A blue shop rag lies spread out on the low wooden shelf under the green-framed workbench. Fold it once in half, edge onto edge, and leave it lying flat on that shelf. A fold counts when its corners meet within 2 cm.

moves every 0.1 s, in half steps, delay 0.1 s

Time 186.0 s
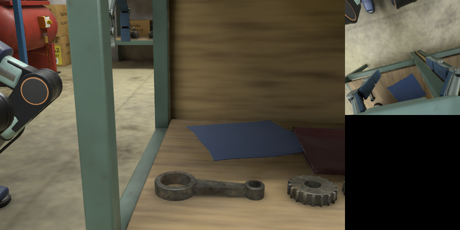C517 R463525493500600500513500599138e434373486

hold
R500504500
R500516500e500516500
R500530500e499532499
R499542499e500542500
R500552500e506550503
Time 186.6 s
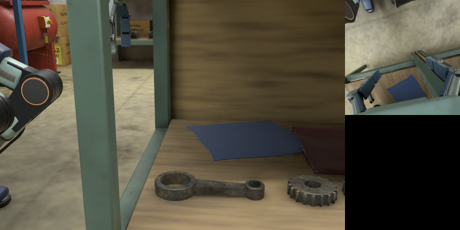C517 R463532493500600500513500599138e435379486

R500552500e506550503
R500542500e500542500
R500540500e499540499
R500542500e500540500
R500540500e500540500
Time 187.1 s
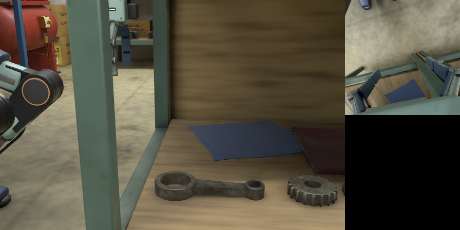C517 R463545493500600500513500599138e435391487

R500538500e499538499
R500536500e497538500
R500530500e493532498
R500516500e493520498
hold
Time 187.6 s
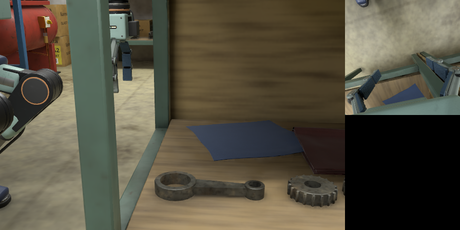C517 R463553493500600500513500599138e434400486

hold
R500502500
hold
R500502500500500500492
R513500479500498494500
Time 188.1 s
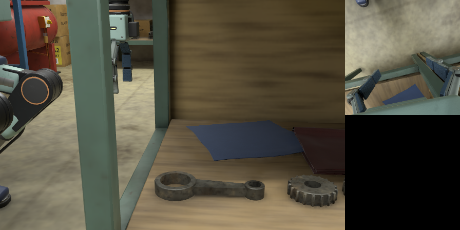C517 R463553493500600500513500599137e434400486

R534500449499494484485
R548502431498490477500
R551504428499490476490
R551504431499490476500
R553504434499490476491
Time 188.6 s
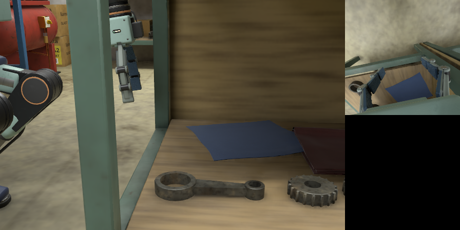C517 R475553476519598500505499600114e434401476

R557506438499490476500
R557508441499492476495
R557510444499492476500
R560512444501490475496
R564514446502488473500
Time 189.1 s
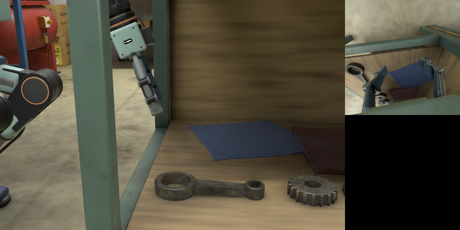C517 R491556459540592502495499600099e435408461

R566514447504490475495
R565516450502490476500
R568516453502490476496e499558438
R571516456504490475500e497564438
R572516457504490475500
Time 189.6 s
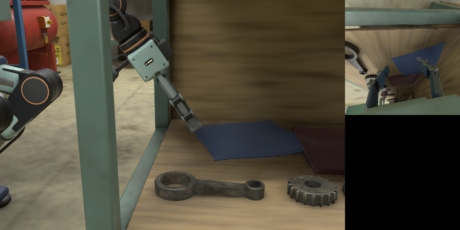C517 R509560445559580509485499599090e434423442

R553512469502492482500
R523506487
R506500497500500497500
hold
R500500500500500497460
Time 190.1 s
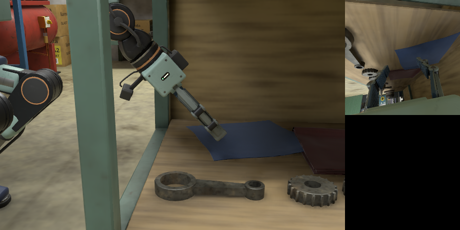C517 R516562441565575512482500598090e432430436

R501504504499502499460
R503510506500504500460
R507516507500504500460
R507522507500504500464
R507522510500504500500
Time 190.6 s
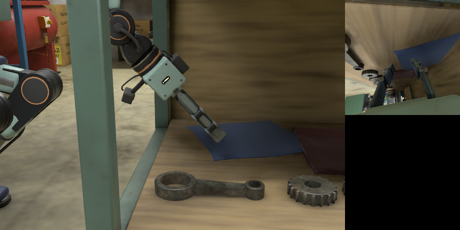C517 R517565442566574511484500599048e436433439

R504522504500504500500
R503524503
R500526500
R501524499
R500526500
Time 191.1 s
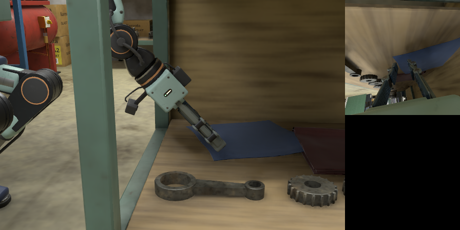C517 R518572443566574509486500599034e438439440

R500518500
hold
R500502500
hold
hold
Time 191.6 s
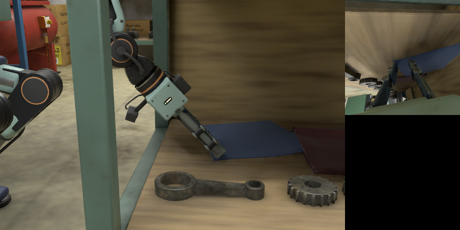C517 R518574443566574509486500599034e438441440

R500502500
R500506500
R500510500
R499512501
R499514501500500500500
hold
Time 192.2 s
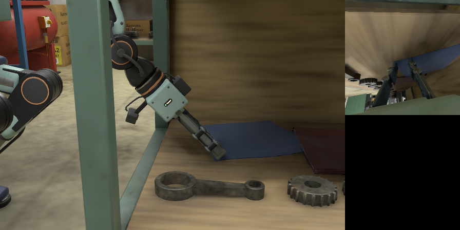C517 R518575443567574509486501599034e439442440

hold
R497514503501500501494
R497512503
R497512506501500501490
hold
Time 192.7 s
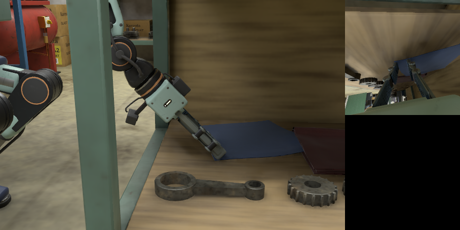C517 R518575443568573509486501599026e439442441

R494510508501500504492
R494512508
R495512510503500503492
R494512508
R494512508501500501495
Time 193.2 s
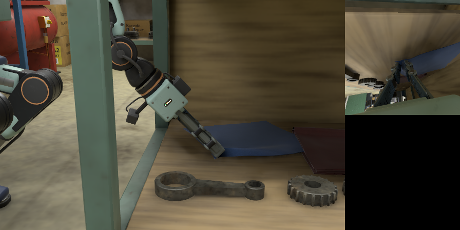C517 R518575444568573509486500599011e440442441

R494510508
R494512508500500503495
R494512508500500503495
R494512508
hold
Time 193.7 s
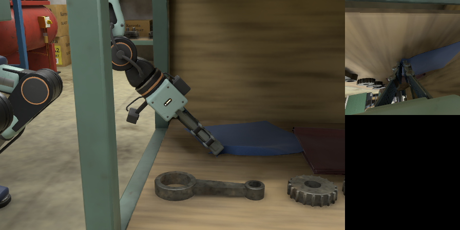C517 R518575446568573509487501599002e440442443

hold
R474502505503504506500
R455494504503510509500
R450492500501512504500
R452496498501514501500
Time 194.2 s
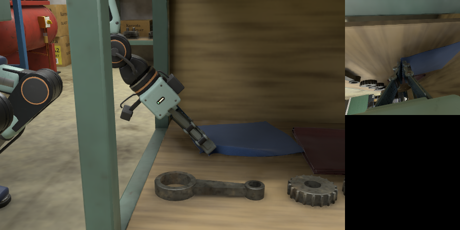C517 R512574447566575506491499600002e441437445

R450498500500514500500
R450498500499514501500
R448498500499514501500
R448500500500514500500
R448502500500514500500
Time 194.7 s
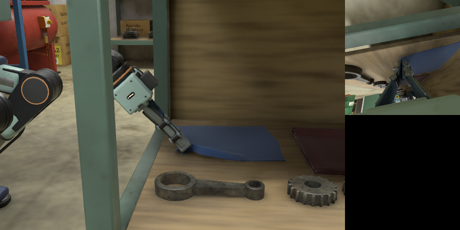C517 R498574447566575497505500600002e442434449

R450500500500512500500
R469500499500508500500
R490500498
hold
hold
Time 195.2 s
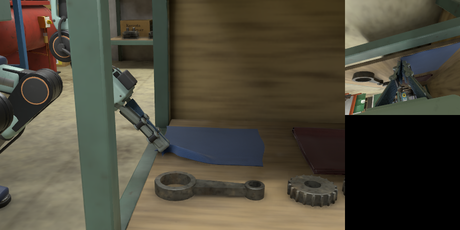C517 R490574447566575492512500599002e442433450

hold
hold
R526484514499508499500
R553468524497518497500
R564460528499522499500
R566460526500520500500
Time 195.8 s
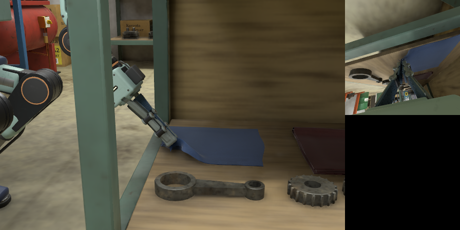C517 R497569450566574486520500598002e445429460

R567466522499520499500
R572474518499520499500
R573490508500520500500
R575504498499520499500
R573518487499518499500
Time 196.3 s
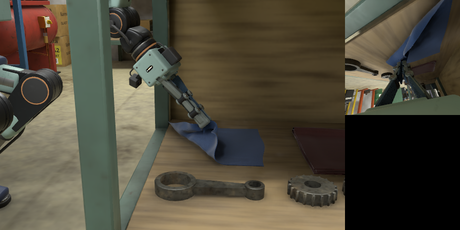C517 R517563453562574474539500592002e448428477

R570522478499516499500
R566524468499516499500
R562524464499514499500
R559528458499514499500
R552528459500512500500
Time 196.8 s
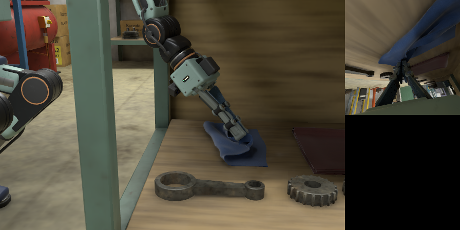C517 R535569446558573465552500585002e453445487

R533516477500508500500
R512504492
hold
hold
hold
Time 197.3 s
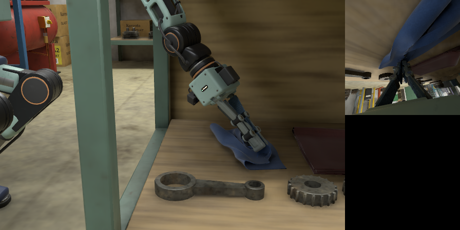C517 R541572441556574462556500583002e453451491

R499500499
R499500499500500500523
hold
R499498501500500500540
R499498501499500499535
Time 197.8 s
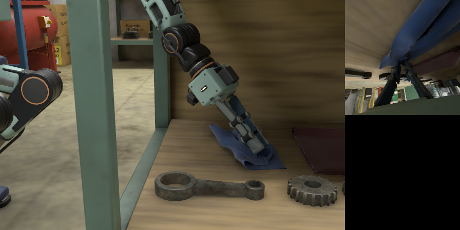C517 R541572441556574462556500583028e453451490

hold
hold
R501498499501500501505
R507488499
R514474500500498500514
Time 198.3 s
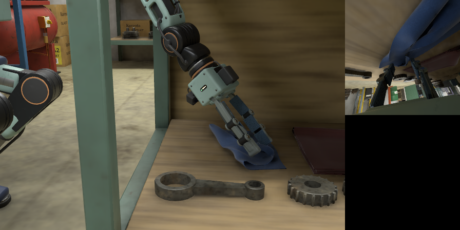C517 R541571441556573462556500583055e453450491

R511454500500496500500
R503442500499492501522
R498448507500484503500
R495466521501474504521
R493474539503470503500
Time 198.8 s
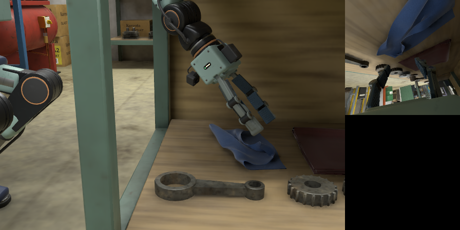C517 R542559443559574469545501589088e451436482

R492480556503468503522
R489490570501468504500
R486496576501472504500
R490500551503484503500
R498500515503494500500
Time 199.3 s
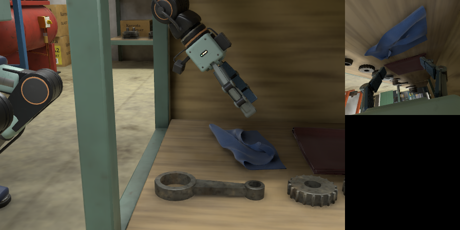C517 R540556460563576485522501598110e448428474

hold
hold
hold
hold
R499502499
hold
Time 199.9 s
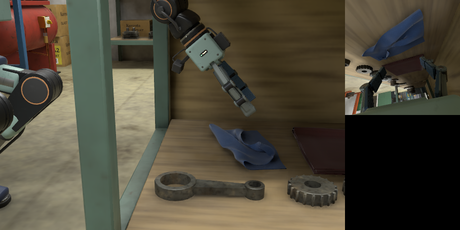C517 R540556460563576486521500598110e448429472

hold
hold
R490504531500492500460
R481510559500484500460
R484522562499482499460
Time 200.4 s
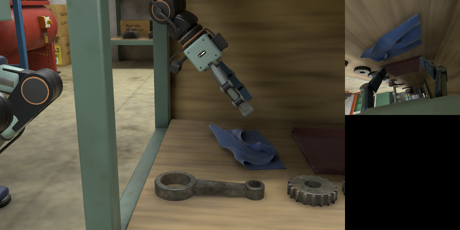C517 R538557466564576490515500599104e448428472

R491532552499480499460
R492540538500480500460
R495542524501482499460
R497550511501488499460
R500550503500494500460
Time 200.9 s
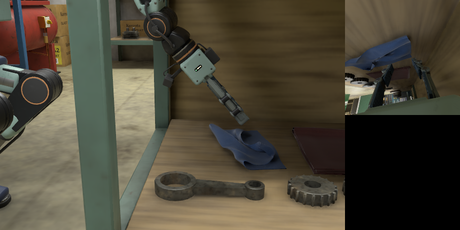C517 R536568475565576500499501600051e449438467

R500536500500498500460
R500520500500500500469
R500510500
hold
R499502499
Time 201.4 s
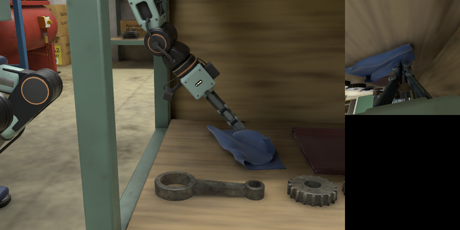C517 R536574476565576500499501600004e450443467

hold
R500502500
hold
hold
hold
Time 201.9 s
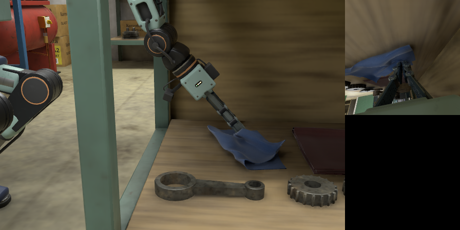C517 R536574475565576500499501600004e450444466

hold
R501498501
hold
hold
hold
hold
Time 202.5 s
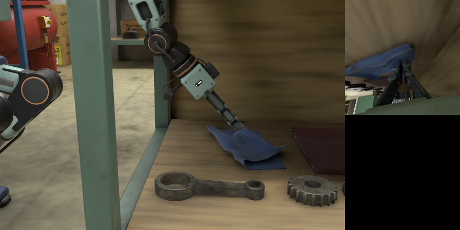C517 R536574476565576500499501600004e450443467

hold
hold
R506502500501498499500
R513502499
R519502496503500500500
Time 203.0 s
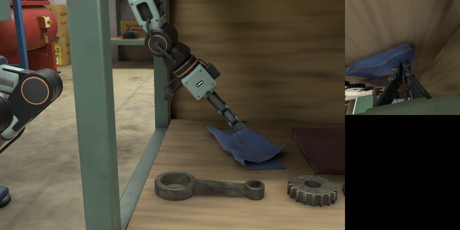C517 R537574476566575501498500600004e450445466

R521500497
R520502498
R521500499
R521500497
R520498498
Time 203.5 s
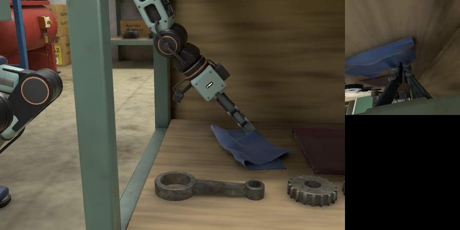C517 R543574475566575502498499600004e450448466

hold
R503500500
hold
hold
R501500501499500499500
R503502500
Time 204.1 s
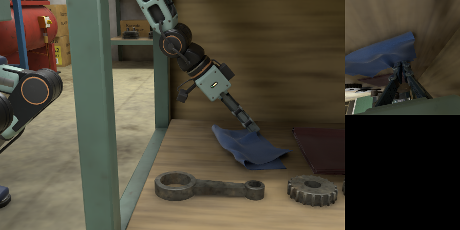C517 R545574475566575502498499600004e451449467

R507502499
R510502496
R511500498
R511500498
hold
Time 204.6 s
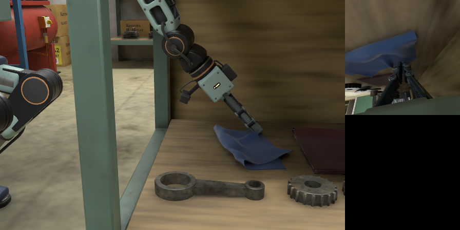C517 R547575474566575502498500600004e451450467

hold
R500500500
hold
R500494500499500501511
R499470496
